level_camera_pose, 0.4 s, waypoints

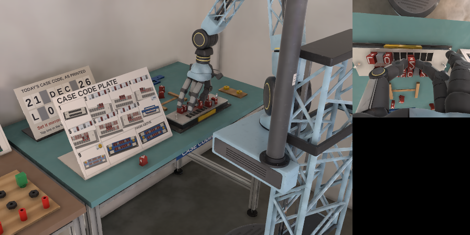R 98 743 1522, -6 100 -5, -68 -8 -73, 13, tips 0 -19 175, 30 94 176, 0 17 178, -30 94 176. Base. Camera 830, 0 48 88, 100 0 0
R525686631494600495432492427013t500500500i500500500m500500500r500500500 B500500500

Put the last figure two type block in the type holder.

R524689630494600494431492428000t500509496m500485494r500501500
